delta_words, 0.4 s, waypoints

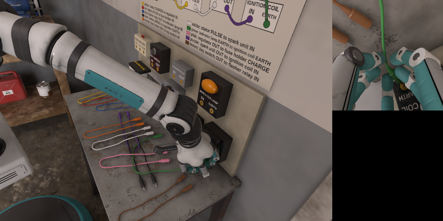R 132 505 415, 35 91 21, 76 -41 50, 22, tips 0 -19 146, 18 -6 146, 11 15 147, -11 15 147, -18 -6 147. Base. Camera 553, 3 59 80, 100 -5 0

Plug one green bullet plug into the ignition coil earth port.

R right 1 up 1 away 1 close 15i500500500m493499497r507499497l500500500
